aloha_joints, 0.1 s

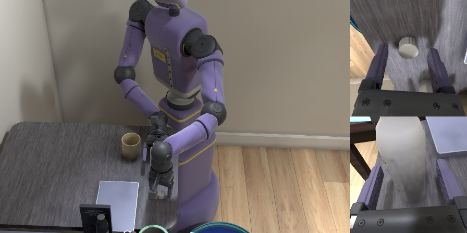R joints 54 -12 -103 70 135 48 104, 360 246 49, 71 69 -12, 69 -72 0, 68. L joints 64 52 -55 64 68 -87 -148, 425 340 26, 0 0 -100, 43 -90 0, 50. Torso joints 267. Camera 1087 1039 1211, -53 -52 -67, -72 69 3
[1.109, 0.902, -0.955, 1.115, 1.193, -1.515, -2.587, 0.74, 0.948, -0.203, -1.796, 1.219, 2.361, 0.833, 1.814, 1.00, 0.267]

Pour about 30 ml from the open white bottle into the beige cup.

[1.095, 0.889, -0.958, 1.090, 1.188, -1.490, -2.598, 0.74, 0.948, -0.251, -1.783, 1.119, 2.345, 0.784, 1.848, 1.00, 0.267]
